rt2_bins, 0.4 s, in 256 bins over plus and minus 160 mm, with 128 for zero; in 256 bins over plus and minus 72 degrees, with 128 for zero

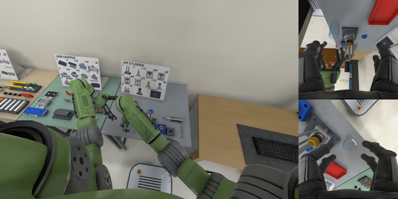R 373 167 147, 0 0 -100, -73 69 0, 65, tips 18 -40 147, 18 40 146, -18 41 147, -18 -40 146. L 449 281 201, 0 -65 -76, 100 0 0, 126, tips 18 74 147, 18 -74 147, -18 -74 147, -18 74 147. Base. Camera 105 13 829, 58 8 -81, 14 -99 0

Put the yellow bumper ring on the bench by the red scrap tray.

0 124 113 150 128 128 133 88 128 119 128 128 136 129 128 137 128 128 120 129 128 128 128 128 128 128 0 128 128 128 128 128 128 128 128 128 128 128 128 128 128 128
